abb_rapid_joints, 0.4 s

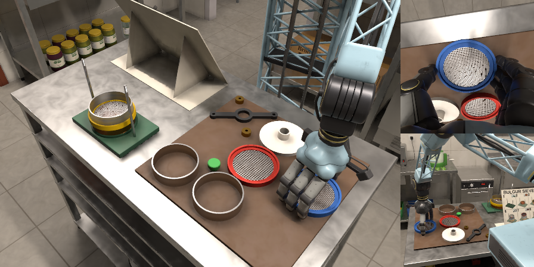R joints -37 63 -17 83 24 37 30, 746 336 32, 1 -1 -100, 94 -34 1, 129, tips 0 -78 176, 30 68 178, 0 74 178, -30 68 178. Torso joints 668. Base. Camera 1326 393 718, -60 -40 -69, -55 84 -1
MoveAbsJ [-37.1,62.8,-16.7,83.1,23.8,37.1,30.0], vmax, fine, tool0;
g_MoveTo 129.1;
Set_thumb [0.0,-78.4,175.7];
Set_index [30.3,67.9,178.0];
Set_middle [0.0,74.1,178.1];
Set_ring [-30.3,68.3,178.1];
Set_torso [668.3];
Set_base [0.0,0.0,0.0];

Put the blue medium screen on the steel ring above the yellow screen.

MoveAbsJ [-37.6,60.1,-17.4,84.3,23.1,38.7,30.4], vmax, fine, tool0;
g_MoveTo 114.1;
Set_thumb [0.0,-60.9,177.9];
Set_index [30.3,57.3,178.9];
Set_middle [0.0,65.4,179.2];
Set_ring [-30.3,57.6,179.0];
